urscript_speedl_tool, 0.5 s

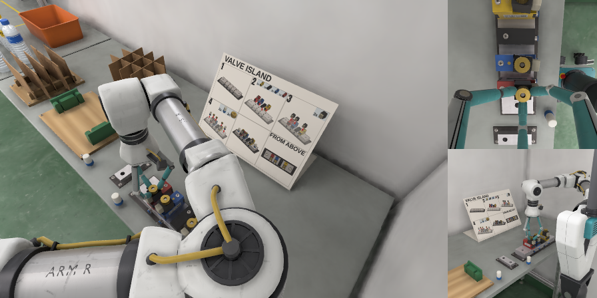R -180 590 375, 0 100 0, -95 0 -32, 20, tips 0 -17 199, 15 12 199, -10 7 197. Base. Camera 696, 2 75 66, 100 -2 0

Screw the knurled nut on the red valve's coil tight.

speedl(in_tool([-0.001, -0.001, 0.002, 0.00, 0.00, 0.00]), a=5)
rq_move(248)
set_thumb([0.000, 0.000, 0.000])
set_index([0.003, -0.004, 0.002])
set_middle([-0.003, 0.002, 0.002])
set_base([0.000, 0.000, 0.000])
